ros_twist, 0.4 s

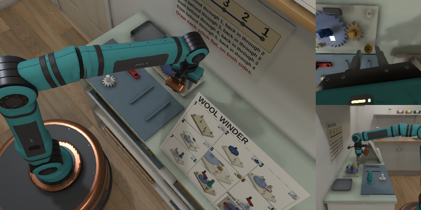R 708 52 74, 0 0 -100, 64 -77 0, 40. Base. Camera 410 -445 1001, 16 41 -90, 96 -28 4

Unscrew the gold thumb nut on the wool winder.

twist: {linear: {x: 0.000, y: 0.001, z: -0.039}, angular: {x: 0.00, y: 0.00, z: 0.01}}
gripper: {position: 0.040}
cmd_vel: {linear: {x: 0.000, y: 0.000}, angular: {z: 0.000}}
